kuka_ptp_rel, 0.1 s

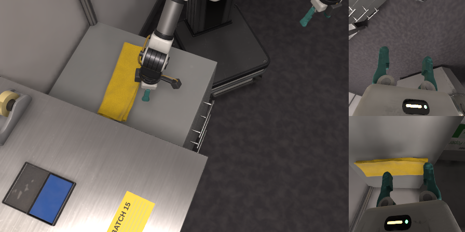R joints 30 43 -16 98 -2 39 74, 353 -509 256, -13 -18 -98, 91 -42 -5, 67. L joints -24 12 -4 115 1 53 19, 400 53 385, 0 0 -100, 0 100 0, 72. Torso joints 525. Camera 843 -607 1207, -35 14 -93, 39 92 -1

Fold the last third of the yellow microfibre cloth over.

R: PTP_REL {A1 1.49, A2 -2.64, A3 2.41, A4 2.51, A5 2.64, A6 0.46, A7 -1.78}
R: GRIP(72.0)
L: PTP_REL {A1 0.00, A2 0.00, A3 0.00, A4 -0.04, A5 0.00, A6 0.05, A7 0.00}
